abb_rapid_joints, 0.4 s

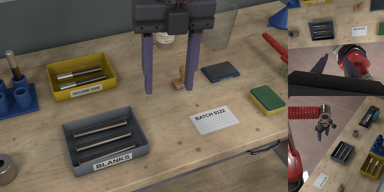R joints -76 -1 91 5 94 45, 92 411 285, -11 -5 -99, 52 -85 -1, 66. Camera -324 279 672, 66 29 -69, 40 -92 0
MoveAbsJ [-76.5,-0.6,90.8,5.5,94.2,45.1], vmax, fine, tool0;
g_MoveTo 65.7;

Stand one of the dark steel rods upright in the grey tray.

MoveAbsJ [-77.5,5.6,86.9,6.3,96.2,28.7], vmax, fine, tool0;
g_MoveTo 26.7;
